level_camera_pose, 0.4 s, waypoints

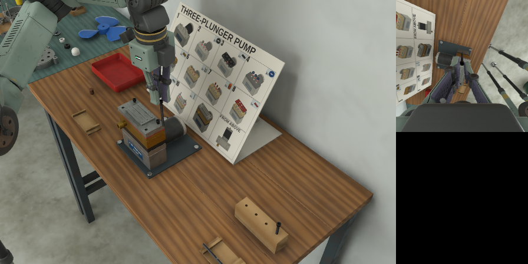R -95 574 726, 1 100 0, -61 1 -80, 9. Base. Camera 826, -1 69 72, 100 1 0
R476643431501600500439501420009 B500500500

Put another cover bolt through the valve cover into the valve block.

R450641454500600500448500415006
